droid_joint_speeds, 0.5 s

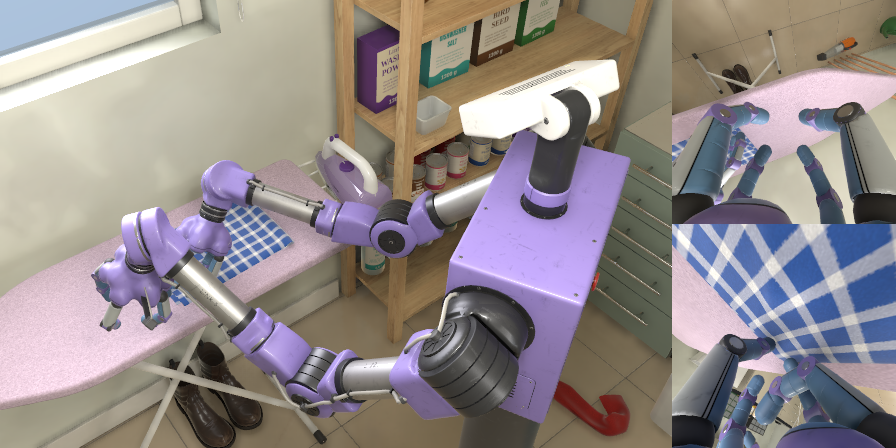R joints 45 -13 54 56 -103 -126, 749 41 21, 14 57 -81, -98 21 -1, 24, tips 0 -31 182, -26 0 113, 0 13 179, -59 0 179. L joints 39 -6 91 43 -134 -37, 735 221 157, 41 2 -91, -6 100 0, 64, tips 0 42 179, 42 0 179, 0 -42 179, -43 0 179. Camera -71 834 1255, 34 -64 -69, -89 -45 -2

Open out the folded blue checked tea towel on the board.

[0.00, 0.00, 0.00, 0.00, 0.00, 0.00, 1.00, 0.000, 0.057, -0.025, 0.000, 0.000, 0.000, 0.000, 0.000, 0.000, 0.000, 0.000, 0.000, 0.00, 0.00, 0.00, 0.00, 0.00, 0.00, 0.67, 0.000, 0.000, 0.000, 0.000, 0.000, 0.000, 0.000, 0.000, 0.000, 0.000, 0.000, 0.000]
